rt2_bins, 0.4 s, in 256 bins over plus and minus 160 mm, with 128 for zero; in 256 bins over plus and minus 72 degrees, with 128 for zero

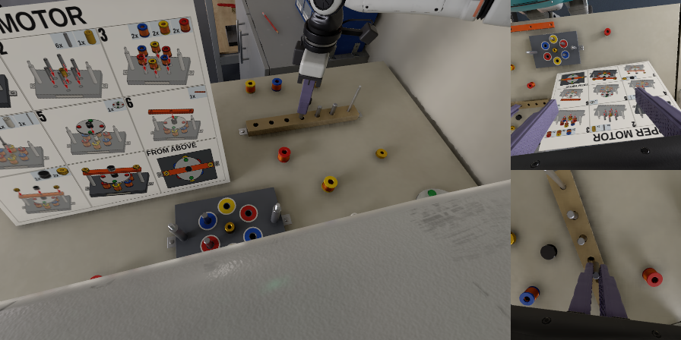R 536 -241 74, 0 0 -100, -86 50 0, 10. L 397 190 478, 0 0 -100, 0 100 0, 128. Base. Head -14 60. Camera 135 -16 511, 49 -12 -87, -24 -97 0

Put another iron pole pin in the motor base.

0 82 179 138 128 128 128 254 128 128 128 128 128 128 0 128 128 128 128 128
